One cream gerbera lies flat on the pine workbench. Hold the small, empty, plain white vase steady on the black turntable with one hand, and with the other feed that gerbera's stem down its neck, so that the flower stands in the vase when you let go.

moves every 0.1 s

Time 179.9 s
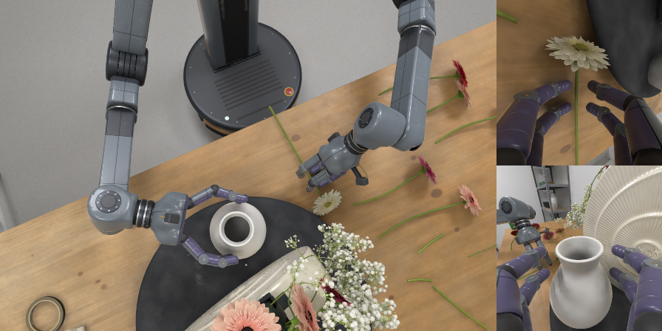C578 R491702256596524485484500401112t522434676i522565676m478565676r478435676e418723365 L543745291460586469420450465026t522522676i522478676m478478676r478522676e606704410

L502502501
Rt500507500i500494500m500494500r500506500 L502503501t500495500i500505500m500505500r500495500
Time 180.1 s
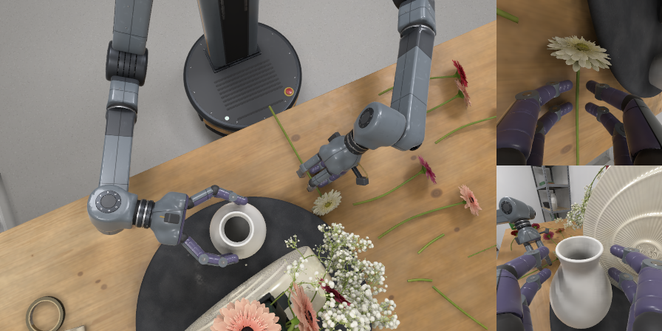C578 R491702256596524485484500401101t522442676i522561676m478561676r478439676e418723365 L544746291460586469420450465019t522519676i522481676m478481676r478519676e606704411

Rt500500499i500494500m500494500r500506500 L501502501t500495500i500505500m500505500r500495500
Rt500498500i500494500m500494500r500506500 L501501501t500495500i500505500m500505500r500495500
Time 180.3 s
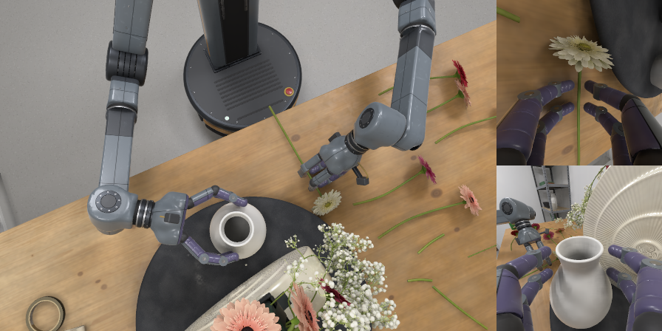C578 R491702256596524485484500401097t522443676i522559676m478559676r478441676e418723365 L544746291460586469420450465014t522516676i522483676m478483676r478517676e607704411

Rt500499500i500494500m500494500r500506500 Lt500495500i500505500m500505500r500495500
Rt500502500i500494500m500494500r500506500 Lt500495500i500506500m500506500r500494500
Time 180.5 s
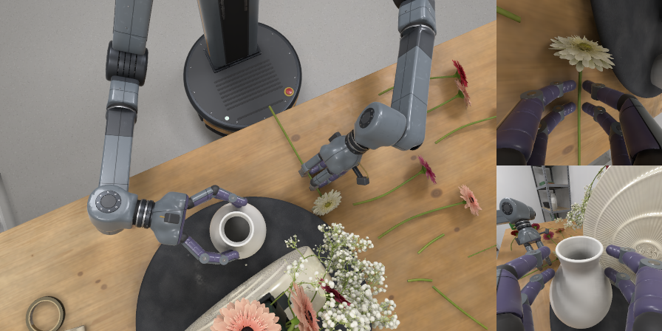C578 R491702256596524485484500401094t522442676i522555676m478556676r478445676e418723365 L544746292460586469420450465008t522513676i522486676m478486676r478514676e607704411

Rt500504500i500494500m500499500r500506500 Lt500495500i500506500m500506500r500494500
Rt500504500i500495500r500501500 Lt500495500i500506500m500506500r500494500
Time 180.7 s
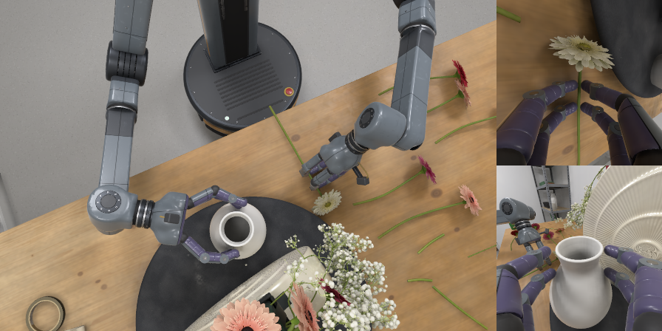C578 R491702256596524485484500401089t522444676i522551676m478555676r478447676e418723365 L544746292460586469420450465003t522511676i522489677m478488677r478511676e607704411

Rt500504500i500495500 Lt500498499i500503499m500504499r500497499
Rt500505500i500495500 Lt500494497i500509496m500509496r500492496
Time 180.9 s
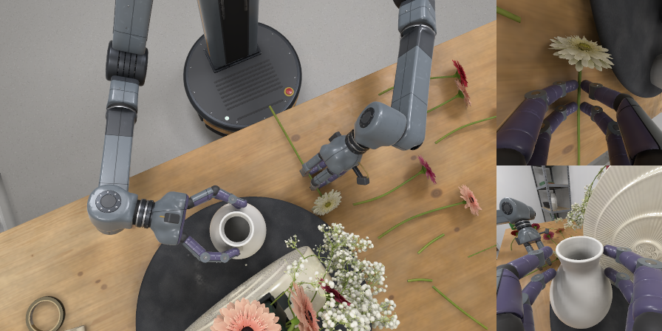C578 R491702256596524485485500401084t522446676i522549676m478556676r478447676e418723365 L544746292460586469420450465002t522511677i522489677m478489677r478510677e607704411

Rt500505500i500495500 Lt500490495i500515493m500515493r500486493
Rt500505500i500495500 Lt500489495i500516492m500516492r500484492
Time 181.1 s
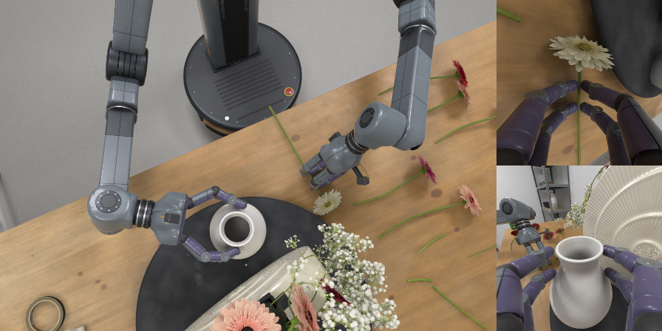C578 R491702256596524485484500401078t522449676i522546676m478556676r478447676e418723365 L544746292460586469420450465001t522510676i522490676m478490677r478510676e607704411

Rt500505500i500495500 Lt500489495
Rt500505500i500500501
